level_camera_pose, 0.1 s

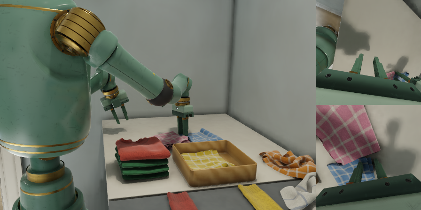R 110 404 1166, 5 99 -11, -38 12 92, 33. L -156 360 1213, 29 94 20, 89 -34 29, 30. Base. Camera 1222, 0 24 97, 100 -1 0
R528601541505599489462512592033 L461590553529594520589466529030 B500500500

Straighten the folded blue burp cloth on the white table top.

R528602541
